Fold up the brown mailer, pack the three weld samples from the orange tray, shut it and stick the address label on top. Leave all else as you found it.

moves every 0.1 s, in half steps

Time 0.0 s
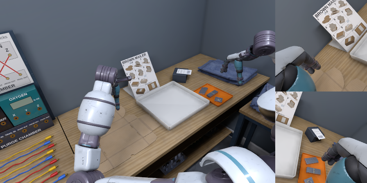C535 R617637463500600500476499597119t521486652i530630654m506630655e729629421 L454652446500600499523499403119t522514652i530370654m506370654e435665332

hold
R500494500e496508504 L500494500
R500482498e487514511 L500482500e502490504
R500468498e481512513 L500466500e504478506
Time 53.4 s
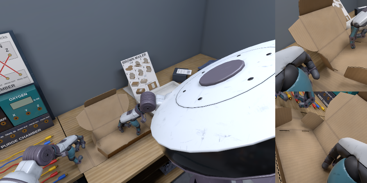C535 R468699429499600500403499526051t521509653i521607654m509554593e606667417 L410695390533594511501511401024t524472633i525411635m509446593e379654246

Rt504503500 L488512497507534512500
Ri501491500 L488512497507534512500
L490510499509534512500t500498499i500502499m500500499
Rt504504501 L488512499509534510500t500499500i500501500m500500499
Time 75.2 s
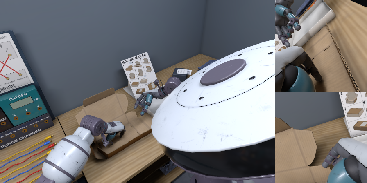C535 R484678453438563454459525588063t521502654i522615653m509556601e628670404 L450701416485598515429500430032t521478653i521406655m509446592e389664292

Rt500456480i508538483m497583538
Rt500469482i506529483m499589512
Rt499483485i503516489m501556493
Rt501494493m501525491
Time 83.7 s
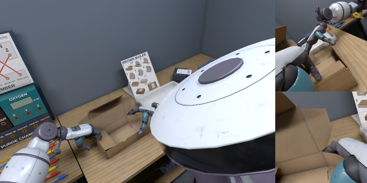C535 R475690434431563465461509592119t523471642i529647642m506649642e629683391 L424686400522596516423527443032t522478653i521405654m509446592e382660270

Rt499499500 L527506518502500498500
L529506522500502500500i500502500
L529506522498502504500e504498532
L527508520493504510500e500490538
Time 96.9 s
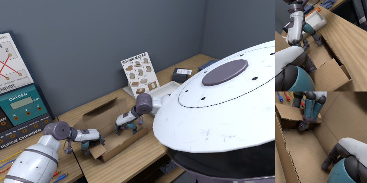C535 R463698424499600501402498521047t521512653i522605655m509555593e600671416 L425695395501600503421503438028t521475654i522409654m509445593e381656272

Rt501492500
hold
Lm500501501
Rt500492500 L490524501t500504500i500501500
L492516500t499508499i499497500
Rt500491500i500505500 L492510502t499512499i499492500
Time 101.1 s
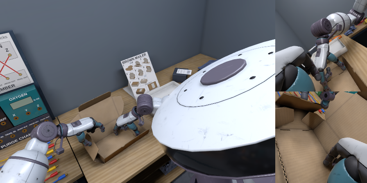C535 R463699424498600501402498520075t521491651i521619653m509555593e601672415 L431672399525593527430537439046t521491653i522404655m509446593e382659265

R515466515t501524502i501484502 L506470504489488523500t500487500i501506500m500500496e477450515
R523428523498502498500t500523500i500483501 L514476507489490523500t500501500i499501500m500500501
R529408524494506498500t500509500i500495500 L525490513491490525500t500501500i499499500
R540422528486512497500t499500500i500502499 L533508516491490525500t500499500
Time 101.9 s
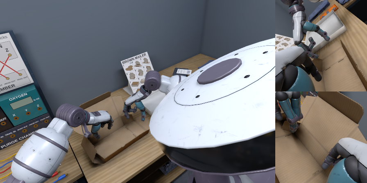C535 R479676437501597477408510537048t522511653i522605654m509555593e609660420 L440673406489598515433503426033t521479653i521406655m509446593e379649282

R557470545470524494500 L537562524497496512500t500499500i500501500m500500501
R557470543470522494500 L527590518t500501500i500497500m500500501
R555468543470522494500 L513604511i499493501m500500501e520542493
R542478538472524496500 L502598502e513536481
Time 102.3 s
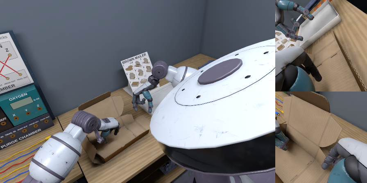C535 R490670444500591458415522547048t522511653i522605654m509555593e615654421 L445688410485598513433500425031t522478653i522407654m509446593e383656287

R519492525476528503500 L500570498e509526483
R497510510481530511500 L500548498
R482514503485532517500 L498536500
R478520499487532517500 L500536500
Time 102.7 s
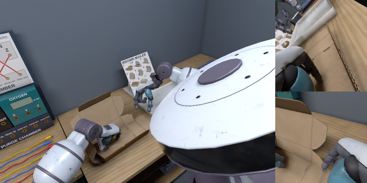C535 R489670447481582445426525562048t522511653i522605654m509555593e619656418 L445701409485598514433500425032t521478653i522406655m509446593e385661284

R476520499487534517500 L500528500
R476520501487534517500 L500528500
R476522501487534519500 L500528500500500500500
R476522501487532519500
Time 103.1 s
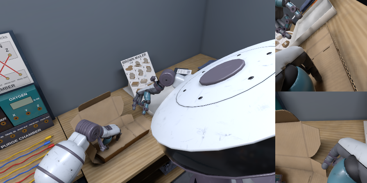C535 R483673446458572445440523576048t522511653i522605654m509555593e623662413 L445701410484598514434500425032t521479653i521407654m509446593e385661284

R474522501487532517500 L498528500t501499501
R476520501489530515500
R482516501491524513500
R488510501494514508500 Lt502499501
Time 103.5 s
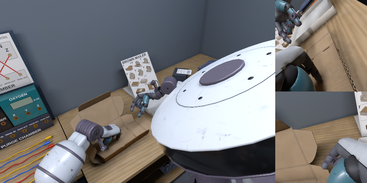C535 R479676446441563449453524585048t522511653i522605654m509555593e626668408 L445701409484598514434500425032t521478653i521406655m509446593e385661284

R492506502498506504500
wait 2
Lt502499500
hold
Li500499500
R496504506
R496506506 Lt503499500
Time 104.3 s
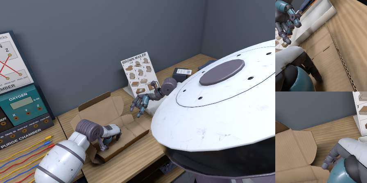C535 R478676446440562450453524585048t522511653i522605654m509555593e626669407 L445701409484598514434500425032t521478653i521406654m509446593e385661284

L498528500
R496504504
Li500499501
hold
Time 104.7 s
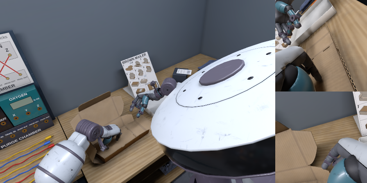C535 R478676447440562450453524585048t522511653i522605654m509555593e625669407 L445701409484598514434500425032t521478653i521406654m509446593e385661284

Rt500496500i500506499m500500502 Lt503498501
Rt499481500i501522495m499510516
Rt499463492i505540486m497542543
Rt500454480i507545479m497583541
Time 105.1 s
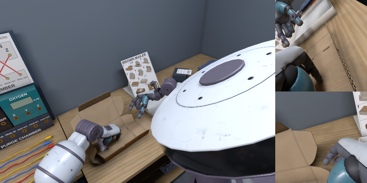C535 R478676447440562450453524585070t521499654i522620651m508559604e625669407 L445701409484598514434500425032t521478653i521406655m509446593e385661284

Rt500466479i507530483m499588520 Lt504499500
Rt498481486i504516489
Rt500494493m501525493
Rt501498497m500512495
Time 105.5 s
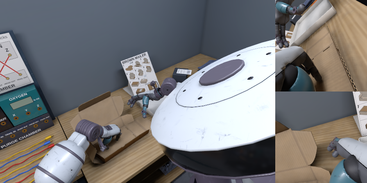C535 R478676447440562450453524585119t520457632i530659631m506653635e625669407 L445701409484598514434500425032t521478653i521406655m509446593e385661284

hold
R498504502
R490510497t500499499 Lt504498500i500498500
R479518489
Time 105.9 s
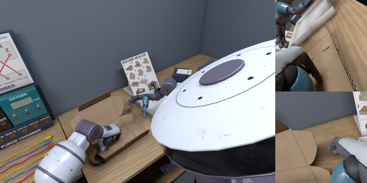C535 R477677446440562450454524585119t522456631i530660631m506660632e625669407 L445701409484598514434500425032t521478653i521406655m509446593e385661284

R467526480
R459530476
R456532472
R458534472 Lt505498501
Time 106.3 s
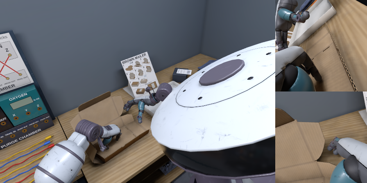C535 R470682441440562450453524585119t522455630i530660631m506660632e620674406 L445701409484598514434500425032t521478653i521406655m509446593e385661284

R464532470 Li500499500
R470528468
R482524469e497512490
R496518472502500500500
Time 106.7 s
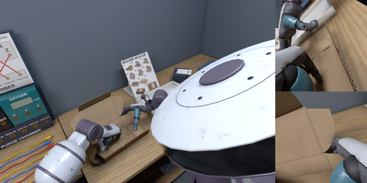C535 R464688433440562450453524585119t522455630i530660631m506660632e616679404 L445701409484598514434500425032t521478653i521406654m509446593e385661284

R508510473504500502500
R514510473504500502500
R515510477506500504500
R513514481510500505500
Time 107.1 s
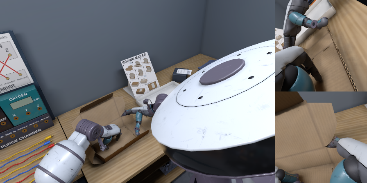C535 R467689428439563452453520586119t522455630i531661630m506660632e621679400 L445701409484598514434499425032t521478653i521406654m509446593e385661284

R507518488512500507500
R502518496512500507500i499498501
R498514500
Ri499497502
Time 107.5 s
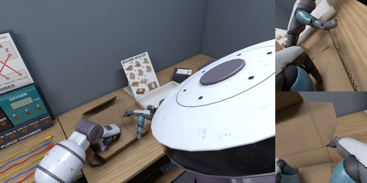C535 R468691426436564458453510588119t522455630i530661630m506660632e625681397 L445701409484598514434499425032t521478653i521406654m509446593e385661284

hold
Lt505499500
Rt499503502i499498501m500498502
R496506504500500500500t499506505i499499501m500495505 Li500499501
R496506508502500502500t499509509m500491508 Lt505498500
R497504512t499511510m500495505
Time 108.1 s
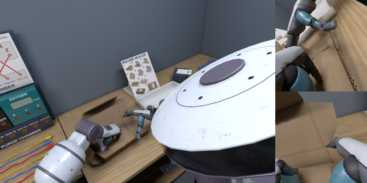C535 R468691427435564459453509588119t523457633i530660630m506656636e625681396 L445701409484598514433500425032t521478653i521406655m509446593e385661284

R497504514t499508507i500497502m500499499
R497504514t497510505i500491505m500497499
R497504514t497519509i500485508m500493501
Rt497522510i500484507m500492502 Li500499500
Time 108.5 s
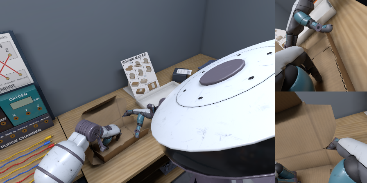C535 R468691428435564458453510588119t526463637i529655633m506653637e625681397 L445701409484598515433500425032t521478653i521406655m509446593e385661284

R498506508t496523511i500484508m500491505
Rt495519509 Lt506498500
Rt494512505i500493505
Rt494508503i501496503
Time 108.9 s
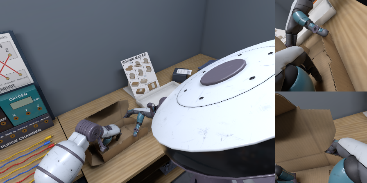C535 R469690429435564458454510588119t528478646i528644640m506643642e625680398 L445701409484598515433500425032t521478653i521406655m509446593e385661284

Rt494504501i501496503m500499501 Lt506498501
R498504504498500500500t494508503i501492505m500496504
Rt498511504i500491505m500495504
Rt500513504i500489506m500494504
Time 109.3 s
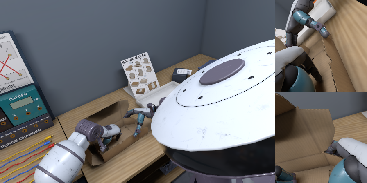C535 R469690429435564459455510589119t523479646i529643642m506642644e625681397 L445701409484598514433500425032t521478653i521406655m509446593e385661284

Rt502515504i500488506m500494503
R498504504500500500500t502516505i499487506m500494503
Rt502518505i499485506m499494503
Rt502520505i499484506m499493503
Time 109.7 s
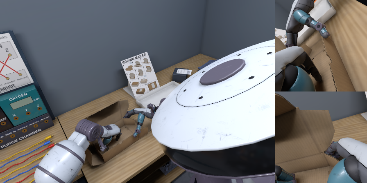C535 R469690429434564461456509589119t524480647i529642644m506639647e625681396 L445701409484598514433500425032t521478653i521406655m509446593e385661284

Rt503522505i499483506
Rt502523506m500494502
Rt499511503i500492503m500498500 L498514500i500499500
Rt500499500i500500499m500502499 L498490500
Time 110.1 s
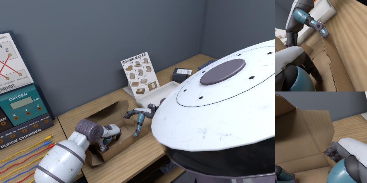C535 R469690429434564461455508589119t524480647i528642645m505636649e626681396 L445701409484598514433500425032t521478653i521406655m509446593e385661284

Rt497500499i500501499 L498454498t506499500
Rt499499500i500501499m500502499 L494416492t500500499
R500500498t500499499i500502499m500501499 L485402479t496501500i500501500
Ri500502498m500502498 L472408464t495502500
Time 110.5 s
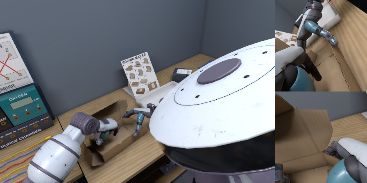C535 R468690430434564460455509589119t524477646i529644643m505640647e625681397 L443686408485598514433500425031t525477653i521405655m509446593e382655284

Rt501494497i500506496m500506495 L459414454
Rt498490494i501508495m500510493 L457416450
Rt496488491i501507495m501510493 L445438449498504492500t499500500e473456441
Ri501504497m501506497 L423472450497510480500e479472419
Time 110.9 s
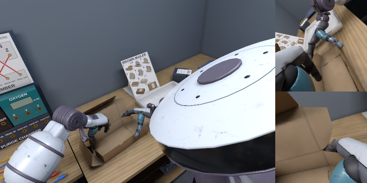C535 R468690430434564460455510589119t523467641i529652638m505650640e625681397 L434669398486598515433502426032t522478653i522406655m509446593e376646274

Rt497496494i501502498m500501500 L405502449498516470500e487488407
Rt500500499i500501500m500501500 L399512450498518466500
Rt501507506i500497502m500499500 L401520450498516468500
Rt501514510i500491505m500496501 L407528451501512474500
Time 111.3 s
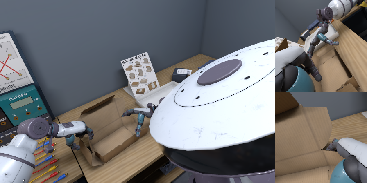C535 R468690430435564459455510589119t521463637i530654636m506652639e625681397 L416670387509598515427517434032t521478653i522406655m509446593e375645256

Rt500521512i500486506m500493502 L421544454503508480500
Rt499516509i500489505 L440556459505504486500
Rt497507504i500496502m500499500 L469556478505502490500
Rt496498499i500501500m500502500 L498546500504500492500
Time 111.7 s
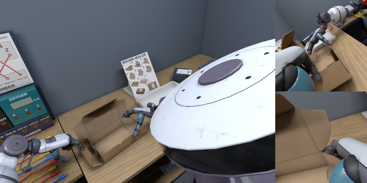C535 R469689429435564459455510589119t524477646i530644641m506646641e625681397 L404680378521596518427528438032t521478653i522406655m509446593e377648245

Rt496495498m500503500 L523528523504500494500e507516512
Rt497497498i500499501m500500501 L540512534504500496500
Rt500503500i500497502m500497502 L548500535504500498500
Rt501502500i500497503m500497503 L548502533502500498500
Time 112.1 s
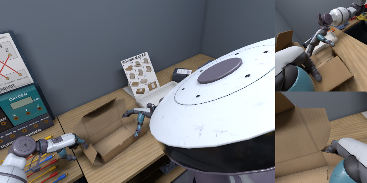C535 R468690430434564460455510589119t521474644i530646641m506647641e625681397 L411683385525595521428532439032t521478653i522406655m509446593e379652250

Rt501500500i500499502m500499502 L544504532502500498500
Rt500498499 L540510532502500498500
L538510530
L536510528
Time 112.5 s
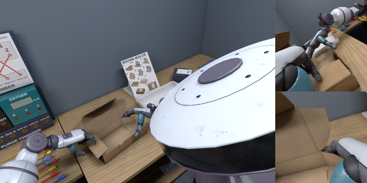C535 R468690430434564460455510589119t521473643i530646642m506646643e625681397 L419684390526594521428534439032t521478653i522406655m509446593e380656256

Ri500500501 L534510526498500502500e502504530
Rt501499500 L532512526496500506500
L530510526493502510500
Ri500499500m500500501 L529512524491506513500i500499500
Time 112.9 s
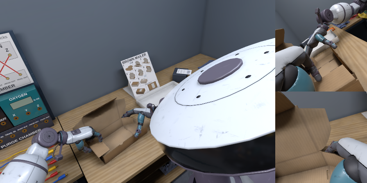C535 R468690430434564460455510589119t521471643i530647642m506646643e625681397 L427687397523596518426529439032t521478653i522406655m509446593e380657264

L521510519489506515500
Rt500501500 L515510511489502515500
L506506504493500510500
Li500501500
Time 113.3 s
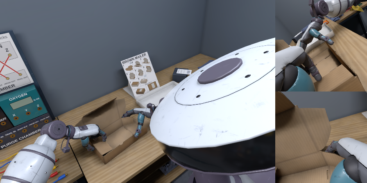C535 R468690430434564460455510589119t522471643i530647642m506646644e625681397 L429688399515598511423518439033t521479653i522405655m509446593e380655271

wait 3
Lt500498499
R500500500500498500500 L502500500
R502498498500496500500 L504498496
R502498498502496500500
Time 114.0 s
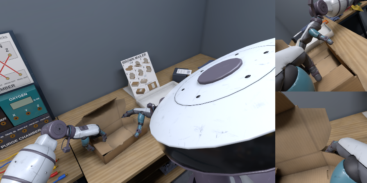C535 R468690430435564459454510588119t521471643i530647642m506646644e625680397 L430689399514598511423518439033t521479653i522406655m509446593e380655271

hold
R500500498500498500500
L500500500t500498500
Lt500499500
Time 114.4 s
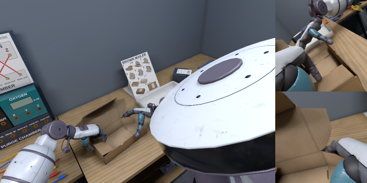C535 R469690429435564458453509588119t521472643i529647642m506646644e626680397 L430688398514598511423518439033t521479653i522406655m509446593e380655271

L498500500498496502500t500500501i500504500
L496502500498488504500i501508500
L496504498494488506500i501510500
L498506496491494511500t500498500i500501500
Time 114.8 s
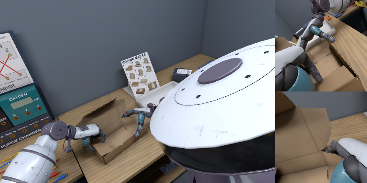C535 R469690429435564458453510588119t522471643i529647642m506646644e626680397 L429689398511599509426514434031t521480654i522412655m509446593e380654270

L500508498487498515500t501484497i501512497m500500498
L502510498485500517500t502470493i503523493m500501496
L504510496485500517500t503464490i505531489
L502506496487500517500t503473492i504522492m500500496
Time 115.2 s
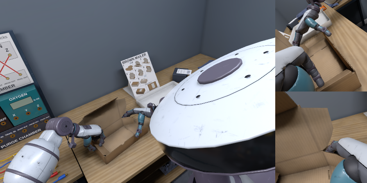C535 R469690429435564458453510588119t521471642i529648641m506646644e626680398 L429691397500600499426499433003t522461650i525430650m509447589e379651275

L502504496489500515500t502474492i503518494m500500496
L500502494489500513500m500500496
Ri500499501 L502504494491500511500t502475491i503520493m500500496
L502506494494500506500t502479493i503517494m500500496
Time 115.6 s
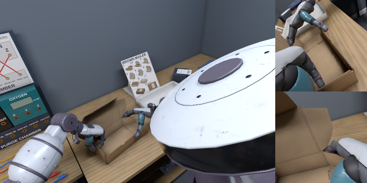C535 R469690429436564458452510587119t521471642i530648642m506646644e626680397 L428691396491599492427488433000t522459651i525430651m509446585e379649280

Lt502486496i502511497m500500496e496492504
Lt501492498i500505499m500500496
Lt501496499i500501500m500499497
Lt501499500i500498501
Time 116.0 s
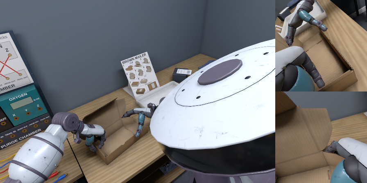C535 R469690429436564458452509587119t522471642i530648642m506646644e626680398 L429691395490599491427487433002t522460652i525429652m509446580e378648280

L500506498498500502500t501501501i499496502m500498499
R496502502498496498500t500501500 Lt501502501i499495502m500499501
R494504504494492496500t500499500i500501500 L498506498t501503500i499496501m500500503
R495500510490488495500i500501499m500501499 Lt500503500m500501505
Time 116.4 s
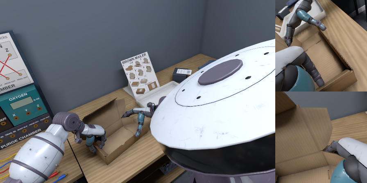C535 R468690429437564455450511586119t522471642i530648642m506646644e625679399 L429691395489599490427485433009t523463653i524423654m509445580e378648280

R501492520488488493500t500498499i500501499 Lt499502500m500501506
R512478531490490493500i500501498m500502498 Lt499502500i500499500m500500505
R522472537494494494500t500498499i500502498m500503498 Lm500500504
R538468540506498492500t500494496i500505496m500506495 Lm500500503
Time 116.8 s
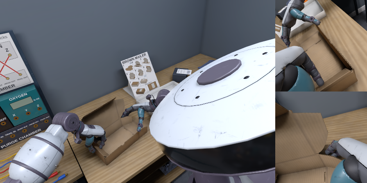C535 R470687434444563447445520581119t522469641i530650640m506648642e623674405 L428691395489599490427485433012t522465653i524422654m509446587e378648280

R555464543517496485500t500493493i500507493m500508492 Lt499500501i499497501m500500506
R554466537521496485500t500490490i500509491m500510491 Lm500501504
R535478524513498489500i500506494 Li499497501m500500503
R512496507506498496500 Lt500499500i500498500m499500502
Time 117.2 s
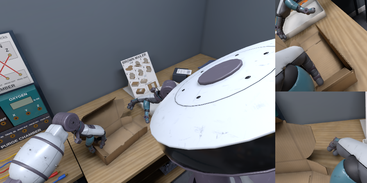C535 R481681442451574454445515582119t521458632i530659631m506659633e629665408 L429691395489599490427486433013t521466653i523419655m509446592e378648280

R500500502
hold
hold
hold
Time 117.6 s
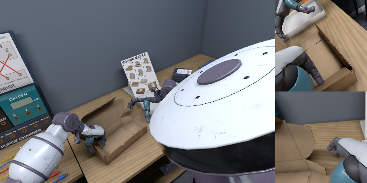C535 R481681442451574454445515582119t521457631i530660631m506660632e629665408 L428691395489599490427486433013t521465653i523418655m508446593e378648280

R508492504502500498500 Li499500500
R514488507504500496500 Li499501500
R512488505
Li500501500
